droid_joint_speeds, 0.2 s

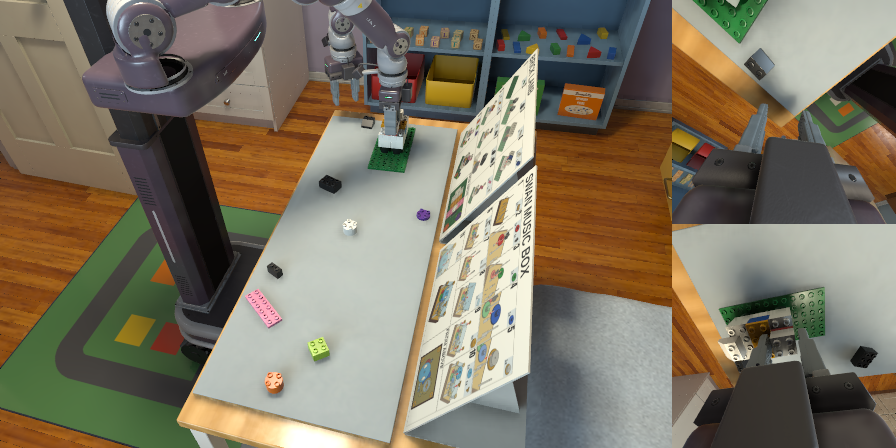R joints -41 71 20 49 -1 40 41, 448 149 99, 1 -1 -100, 3 -100 1, 40. L joints 21 37 54 98 -1 -9 -75, 288 275 85, -1 -1 -100, -82 -57 1, 46. Torso joints 824. Base. Camera 674 -967 873, -24 67 -70, 96 28 -6

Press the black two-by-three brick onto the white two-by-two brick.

[0.00, -0.16, 0.03, 0.11, 0.00, 0.02, -0.01, 0.51, -0.12, -0.02, -0.02, 0.02, 0.16, 0.06, 0.01, 0.51, 0.001, 0.000, 0.000, 0.00]
